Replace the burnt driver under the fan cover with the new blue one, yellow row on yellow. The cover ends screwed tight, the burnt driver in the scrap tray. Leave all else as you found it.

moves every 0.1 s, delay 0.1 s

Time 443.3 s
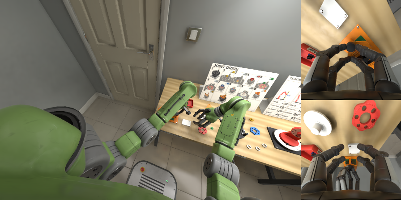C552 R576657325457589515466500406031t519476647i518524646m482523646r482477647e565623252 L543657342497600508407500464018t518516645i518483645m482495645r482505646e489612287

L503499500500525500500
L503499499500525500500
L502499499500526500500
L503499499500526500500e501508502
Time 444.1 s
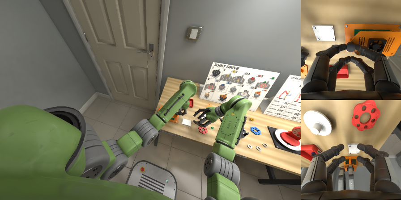C552 R577656325457589516466500406031t519476647i518524646m482523646r482477647e565622252 L547656342503600508408500539018t518517645i518483645m482495645r482505646e490616288

L502499497500525500500i501541474
L502499496500526500500i501541474
L502499496500526500500i501541474
L501499496500525500500i501540474
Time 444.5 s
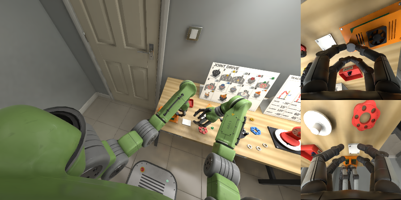C552 R576656325457589515466500406031t519476647i518524646m482523646r482477647e565622252 L548656341506600506429500571018t518517645i518483645m482495645r482505646e490617288

L501499495500525500500i501541474
L501499495500525500500i501540474
L501499495500525500500i501540474
L500499494500525500500i501540475
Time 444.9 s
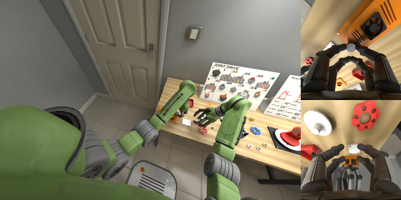C552 R576656325457589515466500406031t519476647i518524646m482523646r482477647e565622252 L549656340507600504461500592018t518517645i518483645m482495645r482505646e490618288

L500499494500525500500i501540475
L500499495500525500500i501540475
L499499495500525500500i502540475
L499499494500525500500i502540475
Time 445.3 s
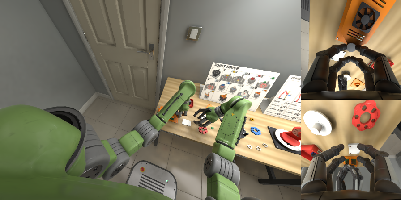C552 R576656325457589515466500406031t519476647i518524646m482523646r482477647e565622252 L550656338508600501498499600018t518517645i518483645m482495645r482505646e490619288

L499499494500525500500i502540475
L498499495500525501500i502540475
L497499495500525501500i502540475
L497499495500525500500i502540475e500495501
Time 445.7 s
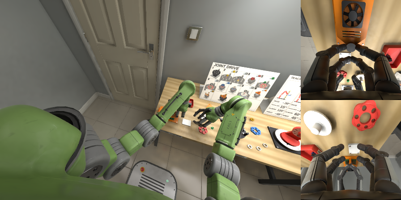C552 R576656325457589515466500406031t519476647i518524646m482523646r482477647e565622252 L549656337508600498535499594018t518517645i518483645m482495645r482505646e490619289

L497499495500525500500i502540475
L496499495500525500500i502540475e499492500
L496499495500526500500i502540475
L496500496500525500500i502540475e500494500
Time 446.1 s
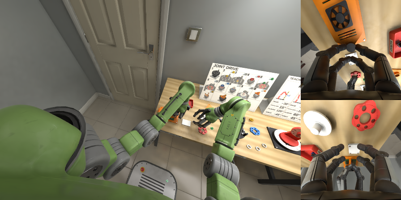C552 R576658325457589515466500406031t519476647i518524646m482523646r482477647e565623252 L549658335506600495568499574018t519517645i518483645m482495645r482505646e490619289

Re501503502 L496499496500525500500i502540475
L496500496500525500500i502540475e500494500
L495500496500525501500i502540475
L495499497500525501500i502540475
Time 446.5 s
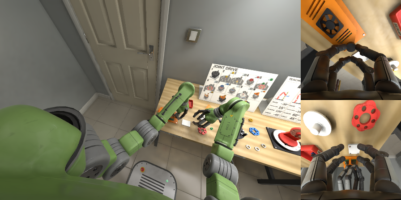C552 R576660325457589515466500406031t519476647i518524646m482523646r482477647e565624252 L547659334504600493590499543018t519517645i518483645m482495645r482505646e490619288

L496499497500520500500i502540475
Li502540475
L498499498500502500500i502540474
Li502540475
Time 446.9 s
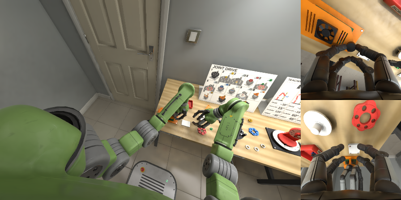C552 R576660325457589515466500406031t519476647i518524646m482523646r482477647e565625251 L546660334502600492599500517018t519517645i518483645m482495645r482505646e490619288

Li502540475
Lt500484494i501523490m500523487r500477487
Lt500501500i500501500m500501500r500499500
Li500499500m500499500r500501500
Lt500501500i500499500m500499500
Lt500501499i500499499m500499499r500501499
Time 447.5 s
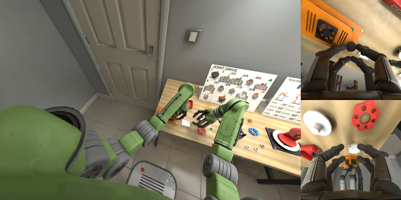C552 R576660325457589516466500406031t519476647i518524646m482523646r482477647e565625252 L546660334501600492599500516022t519519646i518482646m482494646r482507647e490619289

Lt500502499i500498499m500498499r500502499
Lt500508500i500491500m500488500r500512500
Lt500508501i500491501m500484501r500516501
Lt500505501i500495501m500486501r500514501
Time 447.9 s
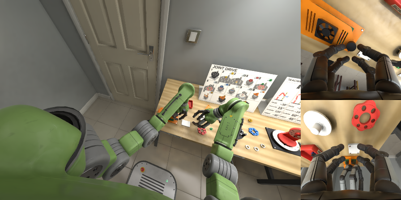C552 R576660325457589516466500406031t519476647i518524646m482523646r482477647e565625252 L546660334501600492599500516033t519525646i518476645m482487646r482513646e490619289

Lt500500501i500500501
L501499500500491500500t500497500i500503500
L503497501500474500500i500502500
L504496502500461500500
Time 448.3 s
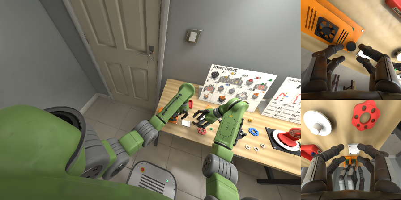C552 R576660325457589516466500406031t519476647i518524646m482523646r482477647e565625252 L547660334502600492596500527035t519526646i518475646m482476647r482524647e490619289

L504496502500457500500
L503495504500458500500
L503496505501458499500
L502498505501457499500
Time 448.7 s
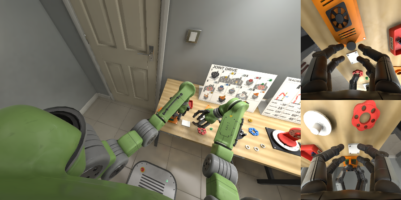C552 R576660325457589516466500406031t519476647i518524646m482523646r482477647e565625252 L549658336506600495562500578034t519525646i518475646m482476647r482524647e490616289

L501499504500457500500
L500499504500458500500
L500499505500458500500
L498500505500458499500
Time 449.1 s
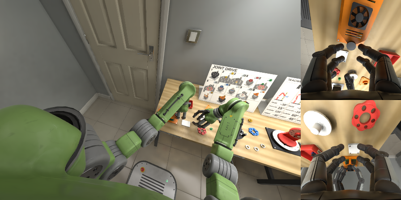C552 R576660325457589515466500406031t519476647i518524646m482523646r482477647e565625252 L550658338508600500503500600034t519525646i518475646m482476647r482524647e489614288

L497500505500458499500
L497499505500458500500
L496499505500457500500e501497501
L495499504500457500500
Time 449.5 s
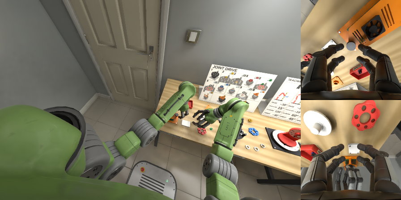C552 R576660325457589516466500406031t519476647i518524646m482523646r482477647e565625252 L549658341506600505443500582034t519525646i518475646m482476647r482524647e489612287

L495499503500458500500
L495499502500458500500
L494499501500457500500
L493499500501458500500
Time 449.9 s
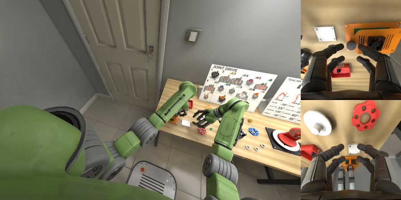C552 R576660325457589515466500406031t519476647i518524646m482523646r482477647e565625252 L547658343502600507405500532034t519525646i518475646m482476647r482524647e489610287

L493499500501458500500
L493500499500458499500
L493499498500457499500
L493500496500457500500
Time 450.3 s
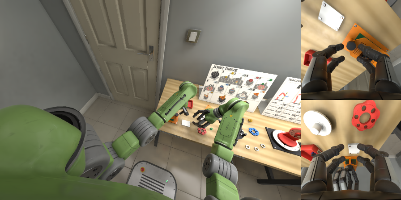C552 R576660325457589516466500406031t519476647i518524646m482523646r482477647e565625252 L544658342498600508405500469034t519525646i518475646m482476647r482524647e488606286

L493500495500457500500e501494501
L494499495500458500500
L496498496500458500500
L497499495500457500500
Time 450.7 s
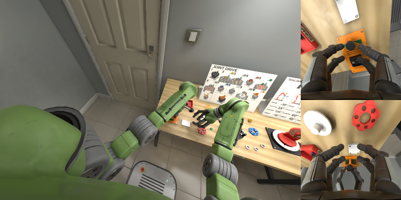C552 R576660325457589516466500406031t519476647i518524646m482523646r482477647e565625252 L541658340493600505442500418034t519525646i518475646m482476647r482524647e488603286

L497499494500457499500e501497502
L498499493500458499500e501503502
L499499493500458500500
L500499494500458500500e502499502
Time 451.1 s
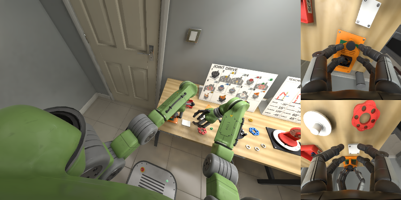C552 R577659325457589516466500406031t519476647i518524646m482523646r482477647e565624252 L541657338492600500502500400034t519525646i518475646m482476647r482524647e488600287

L501500494500457500500e501502502
L502501494500457500500e501503502
L504502494500457500500
L504504495500457500500e500499501
